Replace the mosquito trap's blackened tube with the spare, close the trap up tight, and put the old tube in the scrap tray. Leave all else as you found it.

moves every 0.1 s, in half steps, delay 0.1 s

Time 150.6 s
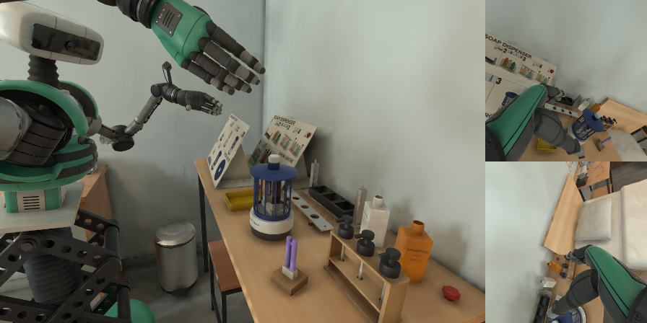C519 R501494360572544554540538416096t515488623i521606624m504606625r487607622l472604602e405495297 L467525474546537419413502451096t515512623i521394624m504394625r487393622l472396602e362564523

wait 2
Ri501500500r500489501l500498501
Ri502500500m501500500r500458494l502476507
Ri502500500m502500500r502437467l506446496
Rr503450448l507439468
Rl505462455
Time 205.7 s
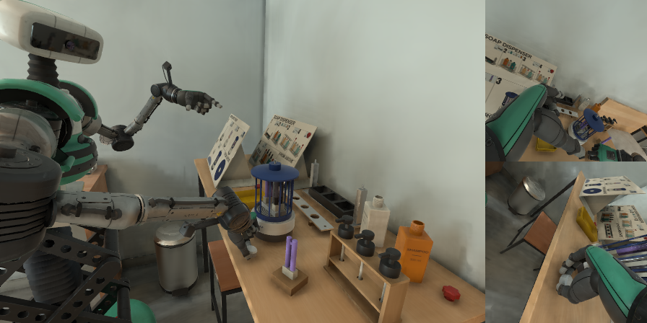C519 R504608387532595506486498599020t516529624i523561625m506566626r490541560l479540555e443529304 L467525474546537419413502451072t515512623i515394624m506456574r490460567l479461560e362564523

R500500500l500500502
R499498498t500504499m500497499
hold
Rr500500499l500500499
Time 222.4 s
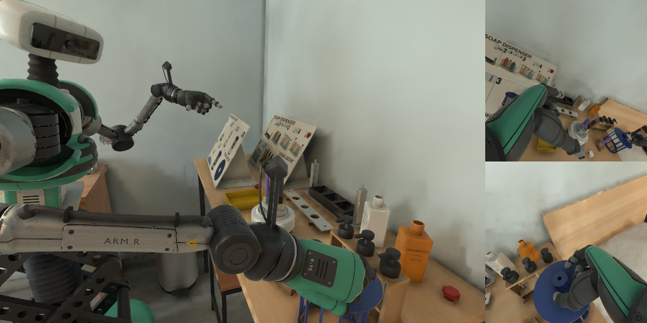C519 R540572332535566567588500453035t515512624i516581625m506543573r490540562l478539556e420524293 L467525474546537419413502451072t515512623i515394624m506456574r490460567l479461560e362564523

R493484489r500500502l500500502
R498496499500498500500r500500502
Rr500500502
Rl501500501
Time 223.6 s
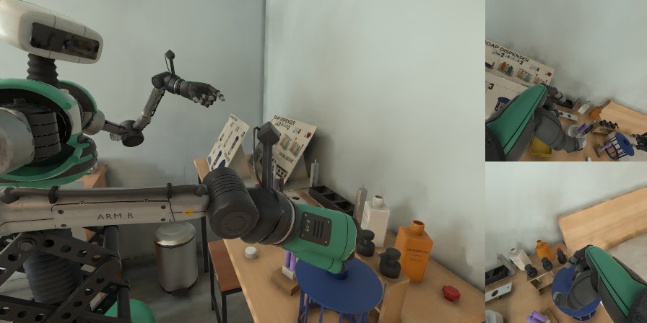C519 R536562344521565573596500472035t515512624i515581625m506543574r490540566l479539559e421525293 L476517464550543424416500445051t515499624i515409625m506456574r490460567l479461560e381556521

R491500616502456499500 L578500418513482511500t500487500i500513500e608462447
R489500617500456500500 L572516419513480509500t500487500i500513500e594472440
R489498617500458500500 L569534424513480509500t500489500i500512500e579478438
R490498618502458499500 L565554431511480512500t500491500i500505500
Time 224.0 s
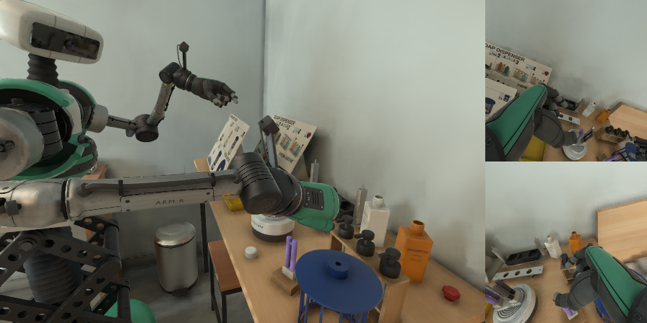C519 R534562368499565576600500502035t515512624i515581625m506543574r490540566l479539559e433526298 L492520448555553436424499435027t515483624i516425625m506456574r490460567l479461560e400550510

R492500618502458499500 L560566437511482512500t500499500i500504500
R492502618502458499500 L555576440511484510500t500498500e539474461
R489504617502458499500 L553580443510486508500t500496499i500506499r500499499l500500499e535454474
R489520600502466499500 L552580447508494506500t502477494i503522494m500500498r500500497l500500498e530448480
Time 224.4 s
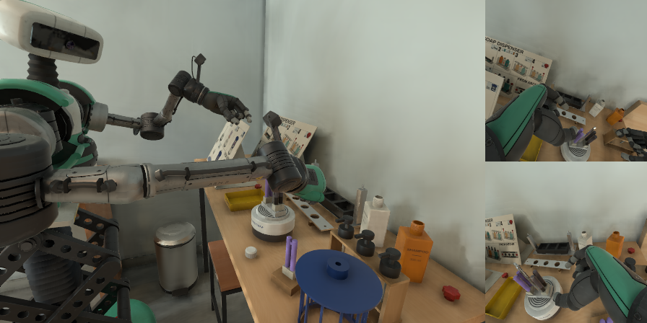C519 R531562390479565573596499528035t515512624i515581625m506543574r490540566l479539559e443526304 L502533437557561445431500427022t515479624i516429625m506457574r490460567l479461560e408547502

R488546571500480500500 L553582449505504505500t500497500i500502500m501500500r500500499l500500499e526454481
R490554542500492500500 L551574451503510503500t501486497i501512497m500500499r500500498l500500499e522460480
R493544520 L546566453501510502500t499511503i498488503m500500501r500500501l500500501e520466474
R496524507 L534548464i498491502m500500501e516478473
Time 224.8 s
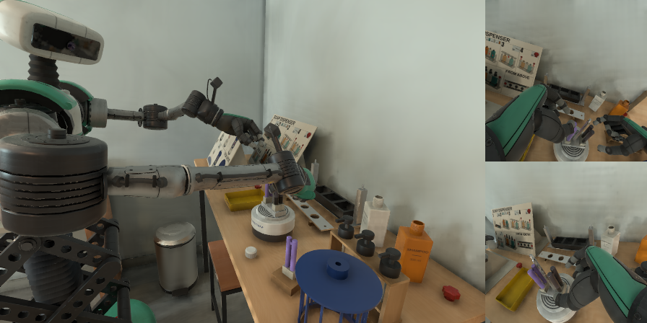C519 R529572403469564570591499541035t515512624i515581625m506543574r490540566l479539559e453528312 L514550425554565446429500430002t516466622i517441623m506457573r490460565l479461558e414536496

R497510503 L523532475e511494479
L513518486
L505508495500502500500
hold
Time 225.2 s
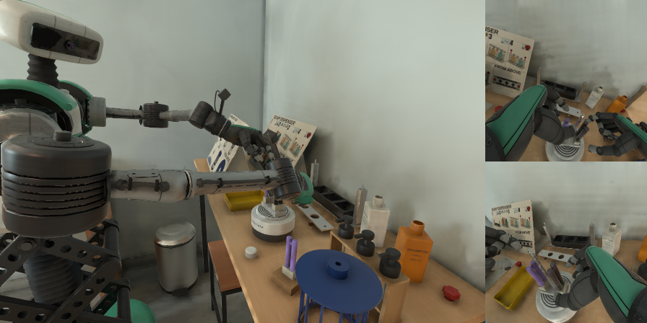C519 R528573404469564570591499541035t515512624i515581625m506543574r490540566l479539559e453528313 L517555421553565445428500430019t515477625i515430626m506457574r490460566l478461559e416535493

hold
hold
hold
R501510502500498500500t500503500i500497500 L507506494t500496500i500503500
R500520506t501505500i501495500r500500499 L515514488t500493499i500505499
